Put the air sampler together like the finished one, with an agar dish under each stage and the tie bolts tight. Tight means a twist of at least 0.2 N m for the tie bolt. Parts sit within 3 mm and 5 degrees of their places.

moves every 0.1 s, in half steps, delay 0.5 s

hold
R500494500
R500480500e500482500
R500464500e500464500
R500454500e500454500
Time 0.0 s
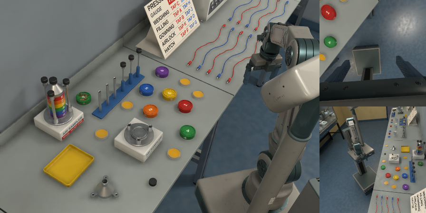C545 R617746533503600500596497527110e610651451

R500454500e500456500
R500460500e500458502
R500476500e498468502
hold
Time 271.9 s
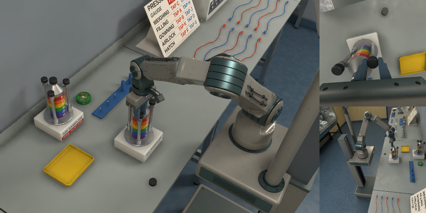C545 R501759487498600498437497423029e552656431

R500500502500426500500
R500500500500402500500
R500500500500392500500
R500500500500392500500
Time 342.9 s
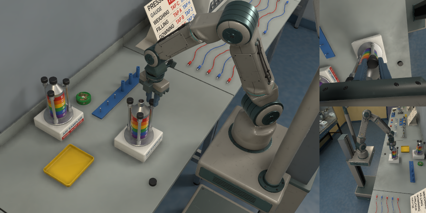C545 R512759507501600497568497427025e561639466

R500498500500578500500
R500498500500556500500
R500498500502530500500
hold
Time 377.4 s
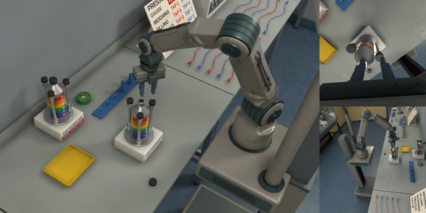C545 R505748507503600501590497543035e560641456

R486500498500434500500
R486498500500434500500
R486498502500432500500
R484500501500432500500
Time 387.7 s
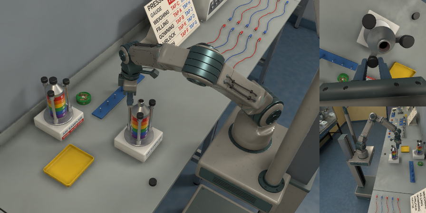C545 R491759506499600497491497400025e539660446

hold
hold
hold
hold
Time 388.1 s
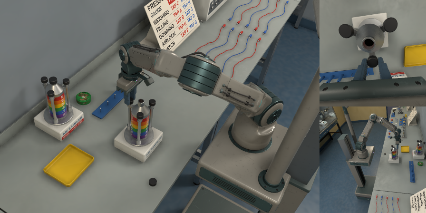C545 R490759506498600498441497419025e537665441

R500502502
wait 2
R500504502500506500500
R500504502500512500500
R500504500500520500500
R502504500500524500500
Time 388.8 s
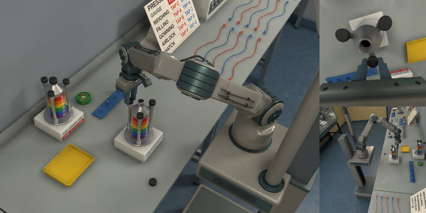C545 R490759505498600498434497425025e536666439

R502502500500522500500
R500502502500516500500
R500502502
hold
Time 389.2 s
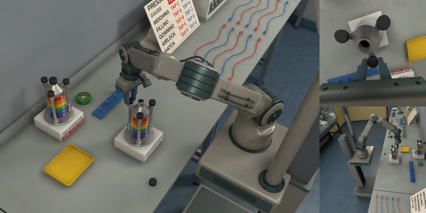C545 R490759505497600498431497428025e536667439

hold
R500502502500504500515
R500502502500504500505
hold
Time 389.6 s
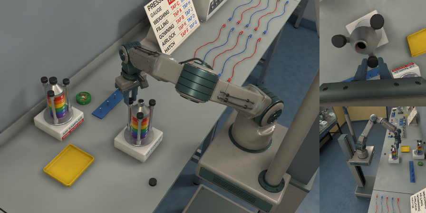C545 R490759505497600499422497438025e535668438

hold
R502498500500494500500
R500496500500484500500
R500494500500470500500
R500490500500458500500
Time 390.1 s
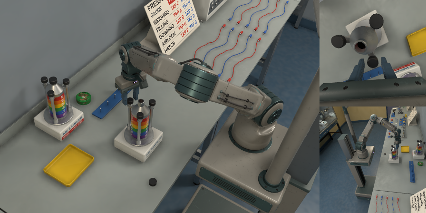C545 R490759505497600499421497439032e535668438

R500488500500448500505
R500486500500440500500
R500484500500434500500e514476514
R500484500500432500500
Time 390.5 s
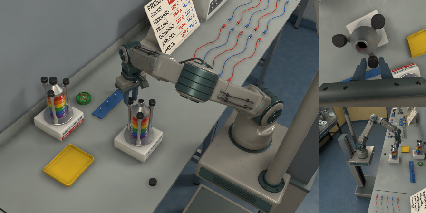C545 R490759505497600499424497435030e536668438

R500484500500432500500
R500484502500432500500
R500484502500432500500
R500486498500432500500
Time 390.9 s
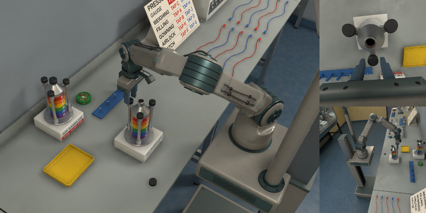C545 R491757506498600498453497412035e538663442

R500486498500432500500
R500484500500432500500
R502484500500432500500
R502486500500432500500
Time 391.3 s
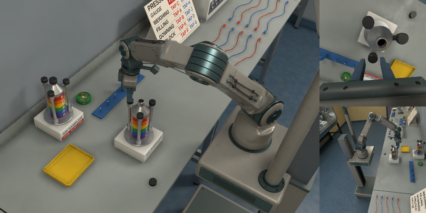C545 R491753507499600497502497400035e542657446

R503490495500432500500e517482517
R503494493500432500500
R506498489500432500500
R506498489500432500500
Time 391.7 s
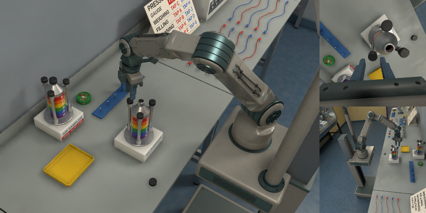C545 R490750507501600497550497414035e546651451

R508500489500432500500
R508500487500432500500
R506500487500432500500
R506500489500432500500
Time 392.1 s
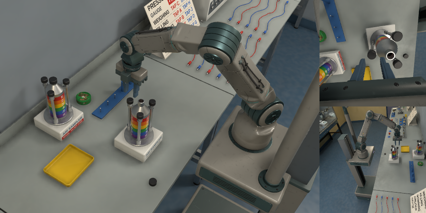C545 R491748507502600498586497449035e550647455

R508500489500432500500e512492514
R508500489500432498500
R506498487500432498500
R506500489500430500500
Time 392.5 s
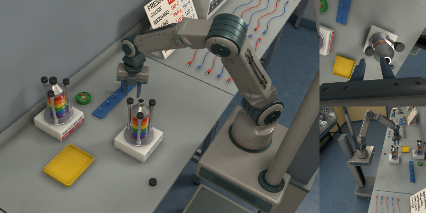C545 R491748504502600500600498497035e554643460

R506500489498430500500
R508498489498432500500
R506500489500432500500
R506500487500432500500
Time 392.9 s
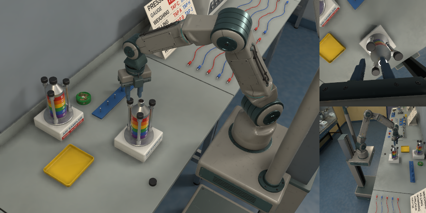C545 R492748501503600501589497546035e557641463

R506500487500432500500
R506498487500432500500e511494504
R506498487500432500500
R506500487500432500500
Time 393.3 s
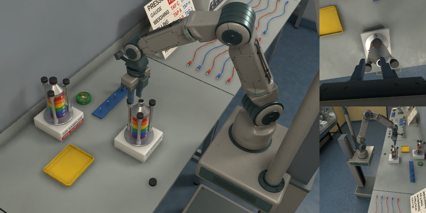C545 R493748499502600501555498584035e560639467

R506500489500432500500
R508500489500432500500
R508500489500430500500
R508500489500432500500
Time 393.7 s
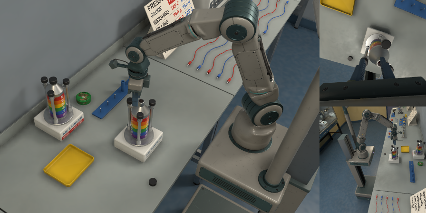C545 R494748495501600502507498600035e563637469

R506500489500432500500
R506500487500432500500
R506500489500432500500
R506500489500432500500
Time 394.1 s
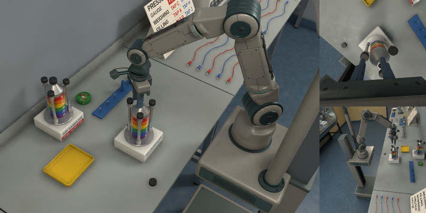C545 R496748492500600503458497591035e565636471

R507502491500430500500
R505506491500430500500
R503510493500432500500e498502500
R502512498500432500500
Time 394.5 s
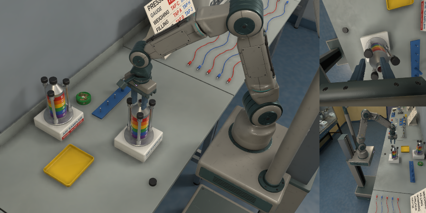C545 R497748489498600502419497558035e567635473

R502514500500432500500
R500516502500432500500
R500518500500432500500
R500516498500432500500
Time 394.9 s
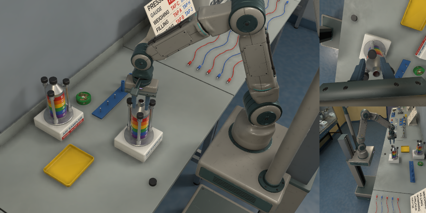C545 R499748486497600501401497511035e568635475

R500516500500434500500
R500516500500434500500
R500516500500434500500
R500514500500438500500
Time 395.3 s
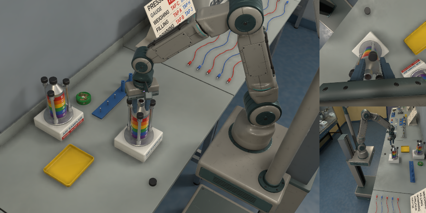C545 R500751486497600500408498461035e567635476

R500512500500446500500
R500510500498456500500
R500508500498464500500
R500506500500472500500e500502524
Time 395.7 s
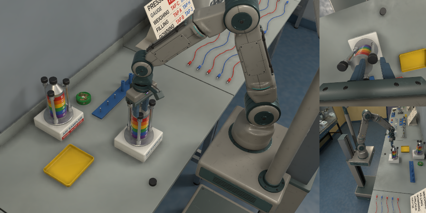C545 R501755486498600499438498422035e565636479

R500504500500482500500
hold
hold
hold
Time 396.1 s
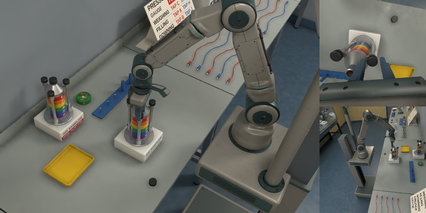C545 R501758487499600498474497404035e563637482

hold
R502500502500500500495e502500510
R502502502
R502504502
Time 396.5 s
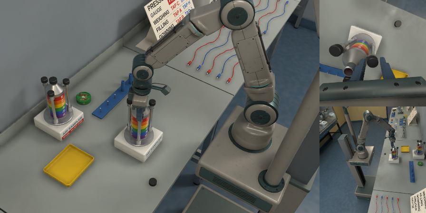C545 R501759487499600497488497401035e563638485

R500504500e500502510
hold
hold
R500500500
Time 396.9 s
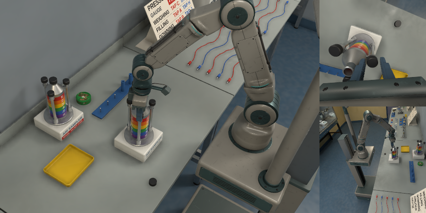C545 R501759487499600497488497401030e563638486

R500500500500500500470
R500500500
hold
hold
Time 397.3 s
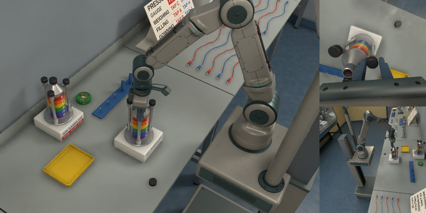C545 R501759487499600497488497401030e563638488

hold
hold
R500500500500510500500
R500500500500528500500e501500508
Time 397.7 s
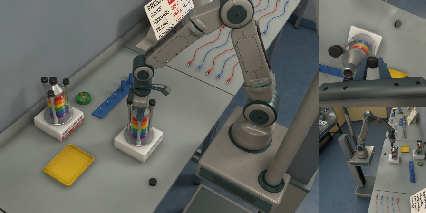C545 R501759487499600497488497401025e563638488

R500500502500552500500
R500500502500574500500
R500500502500586500500
R500500502502590500500
R500500502502592500500
R500500502502592500500
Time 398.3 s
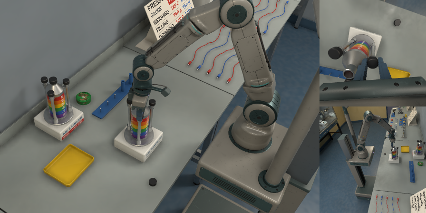C545 R501759487499600497479497402025e563638488

R503500504500592500500
R503500504500592500500
R503500504500592500500
R503500504502592500500
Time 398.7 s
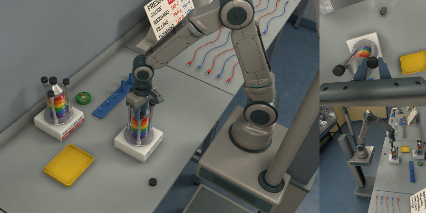C545 R501759486498600498428497431025e563638486

R503500504500592500500
R503500504500592500500
R503498504500590498500
R503498504500592498500e496500474
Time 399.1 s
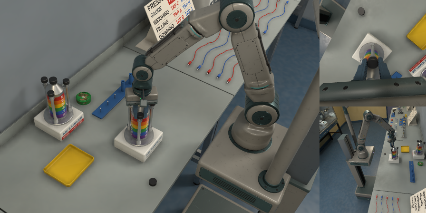C545 R500759486497600500400497491025e563638482

R503498504500592498500
R503498504500592498500
R502498502500592498500
R502498502500592498500
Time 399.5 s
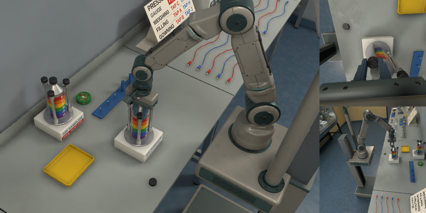C545 R499759486498600502417497555025e562638478

R502498502500590498500
R502498502500590500500
R502498500500592500500
R504498499500592500500
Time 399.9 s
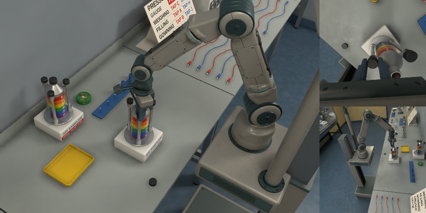C545 R498759487499600503469497595025e561638474

R504498499500592500500
R504498499500592500500e495506470
R502498500500592500500
R502498500500592500500
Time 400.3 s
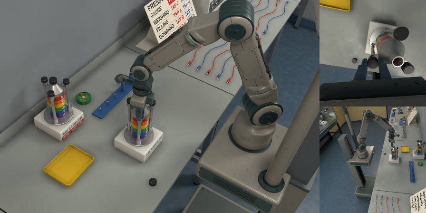C545 R498759488501600502535498594025e561638470

R502498500500582500500
R502498500500564500500
R502498500500542500500
hold
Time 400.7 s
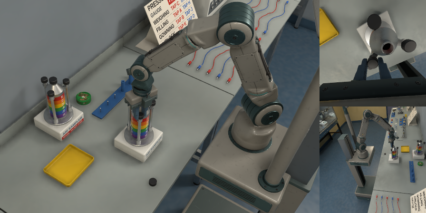C545 R499759489502600501586498551025e560639465

hold
hold
R502498500500512500500
R502498500500524500500
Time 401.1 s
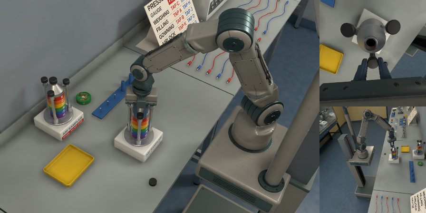C545 R500759489502600499600498496025e559640460

R502498500500538500500
R502498500500548500500
R502498502500554500500
R502498502500554500500
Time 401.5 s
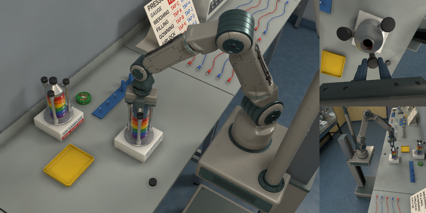C545 R500759489502600499599498488025e559640459

R502500502500554500500
R502500502500554500500
R500500500500554500500
R500500500500552500500e494512475
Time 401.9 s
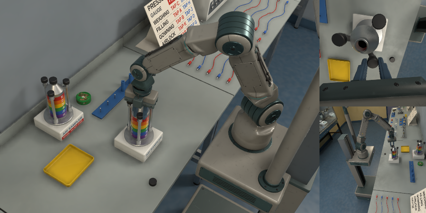C545 R500759489502600499593498463025e559641457

R500500498500544500500
R500500498500532500500
R500500500500518500500
hold
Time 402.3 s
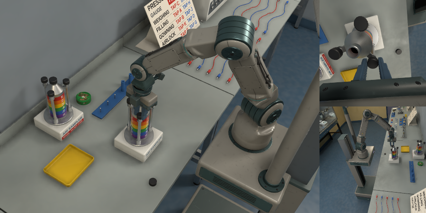C545 R501759489501600498572498431025e558642454

hold
R500500500500504500500
R500500500500508500500
R500500500500514500500
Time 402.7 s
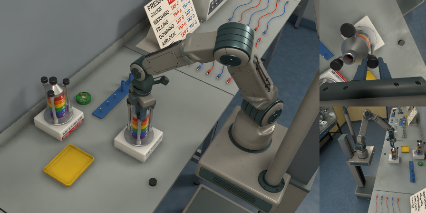C545 R501759488501600498548498412025e557644450

R500500500500518500500
R500500500500518500500
R500500500500518500500
R500500500500514500500
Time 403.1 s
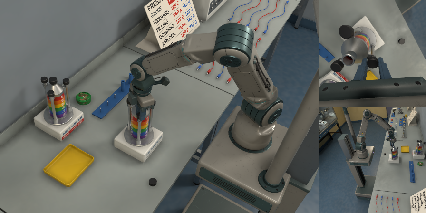C545 R501759488501600498545498411025e557644449

R500500500500512500500
hold
hold
R502500502500502500515
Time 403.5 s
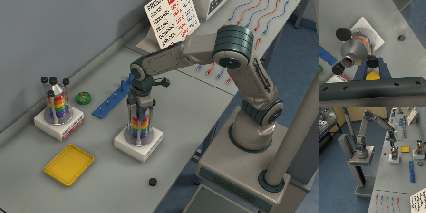C545 R501759488500600497535497406025e557645448

R502500502500502500505
hold
hold
R500500500500500500500
